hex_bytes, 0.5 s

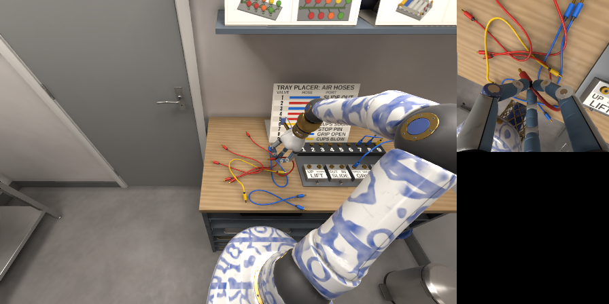R 210 590 471, -25 97 6, 95 26 -19, 8, tips 0 -15 146, 8 4 147, -11 4 148. Base. Head 0 50. Camera 734, 0 77 64, 100 0 0

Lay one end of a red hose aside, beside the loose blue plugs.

7D789D7C58067D8784FFF80086181482680680C800800800800800800800800
